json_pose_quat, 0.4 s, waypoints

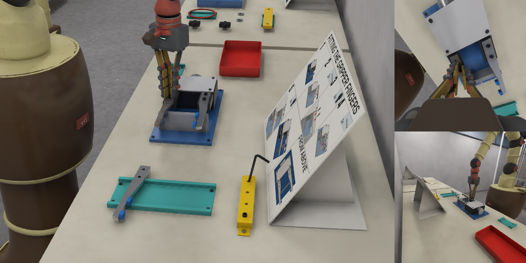R 459 47 91, -1 0 -100, 98 -17 -1, 9. Base. Camera 984 -1097 691, -32 80 -50, 93 36 -1
{"arm": {"position": [0.459, 0.047, 0.091], "rotation": [0.002, -0.766, -0.643, 0.002], "gripper": 0.009}, "base": [0.000, 0.000, 0.000]}

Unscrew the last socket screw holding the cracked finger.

{"arm": {"position": [0.455, 0.046, 0.090], "rotation": [0.002, -0.546, -0.838, 0.003], "gripper": 0.007}}
